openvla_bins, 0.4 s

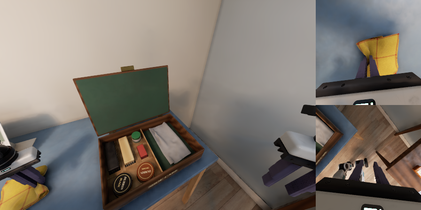R 331 217 286, 0 82 57, 91 24 -35, 40. L -494 318 435, 0 82 58, -77 37 -52, 9. Base. Head 5 35. Camera 525, 0 -82 -57

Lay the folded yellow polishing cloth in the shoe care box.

128 128 128 128 128 128 79 126 129 126 128 128 128 9 128 128 128 128 128
